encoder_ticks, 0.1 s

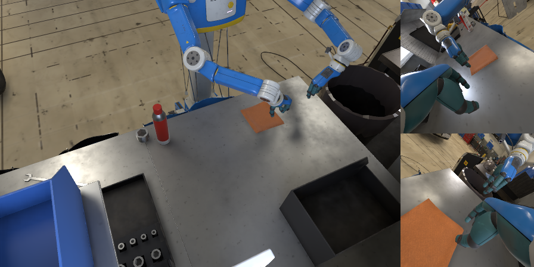R joints 56 14 -40 55 76 -70 -57, 624 51 63, 0 0 -100, 2 100 0, 24, tips 15 20 124, 15 74 125, 6 43 74. L joints 45 48 -34 72 93 -75 -61, 623 229 109, 0 0 -100, -21 98 0, 24, tips 15 -20 125, 15 -74 125, 6 -44 74. Torso joints 721. Base. Camera 1188 -585 999, -53 24 -82, 41 91 -1
2687,2202,1594,2671,2909,1249,1399,24,15,20,124,15,74,125,6,43,74,2558,2592,1661,2870,3107,1195,1356,24,15,-20,125,15,-74,125,6,-44,74,721,0,0,2048

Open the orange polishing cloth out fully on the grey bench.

2679,2188,1599,2638,2916,1267,1365,24,15,19,124,15,74,125,6,43,74,2566,2570,1652,2836,3108,1187,1315,24,15,-19,125,15,-74,125,6,-44,74,721,0,0,2048
